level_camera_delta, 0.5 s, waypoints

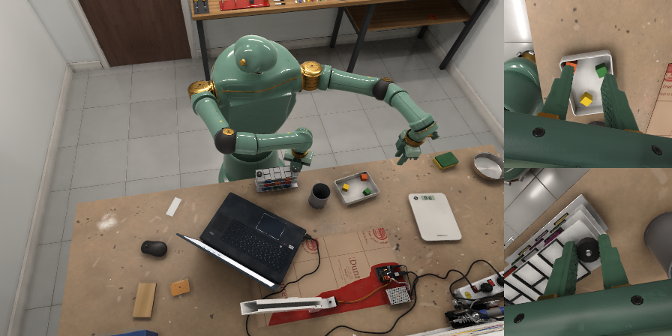R 193 1156 718, 0 100 0, 96 0 -29, 23. L 604 1056 703, 0 100 0, -5 0 -100, 31. Base. Camera 2036, 0 85 53, 100 0 0

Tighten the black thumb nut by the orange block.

R499500499500597500477 L499500500500500500500 B500500500
